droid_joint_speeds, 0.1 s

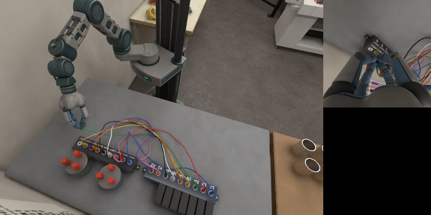R joints 42 -58 28 92 -21 31 -83, 660 144 132, 32 42 -85, -47 85 24, 8, tips 0 -12 157, 13 0 158, 0 14 158, -14 0 159. Torso joints 588. Base. Camera 672 662 806, -42 -36 -83, -67 74 2

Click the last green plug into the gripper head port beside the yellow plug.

[0.20, 0.16, 0.44, 0.09, -0.61, -1.11, 0.36, 1.00, 0.000, 0.000, 0.000, 0.000, 0.000, 0.000, 0.000, -0.010, -0.006, 0.000, 0.000, 0.000, 0.000, 0.000, 0.000, 0.00]
